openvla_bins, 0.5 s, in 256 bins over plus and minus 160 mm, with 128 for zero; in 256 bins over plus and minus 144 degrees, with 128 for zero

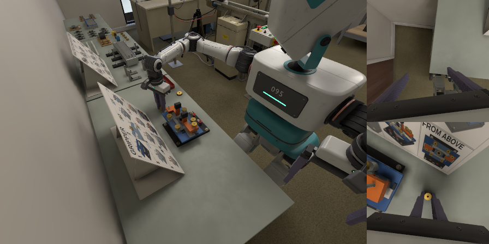R -120 -79 950, 5 68 73, -78 -43 46, 22. L 325 180 418, 5 68 73, -70 -50 51, 128. Base. Camera 651, -5 -68 -73

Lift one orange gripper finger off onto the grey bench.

128 126 126 128 128 128 68 128 128 128 128 128 128 255 128 128 128
